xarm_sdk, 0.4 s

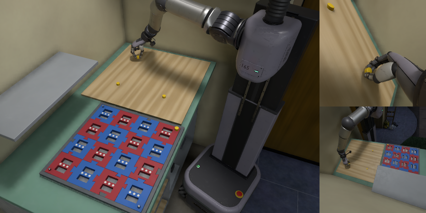R 51 -660 870, 0 0 -100, 61 -79 0, 12, tips 12 26 105, 20 50 106, 5 50 105, -8 35 49. Base. Camera 926 250 1655, -55 -47 -69, -65 76 0
arm.set_servo_cartesian([51.2, -659.5, 870.4, 179.9, 0.2, 37.5])
arm.set_gripper_position(122)
arm.move_thumb(12.5, 26.0, 104.6)
arm.move_index(19.9, 50.3, 106.1)
arm.move_middle(5.4, 50.0, 104.9)
arm.move_ring(-8.2, 35.0, 48.9)
base.move(0.0, 0.0, 0.0)

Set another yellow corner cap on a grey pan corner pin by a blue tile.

arm.set_servo_cartesian([135.5, -627.4, 876.4, 180.0, 0.1, 37.6])
arm.set_gripper_position(0)
arm.move_thumb(13.5, 33.0, 103.0)
arm.move_index(19.1, 45.6, 104.6)
arm.move_middle(5.3, 47.9, 104.2)
arm.move_ring(-8.1, 34.8, 49.0)
base.move(0.2, 0.0, 0.0)
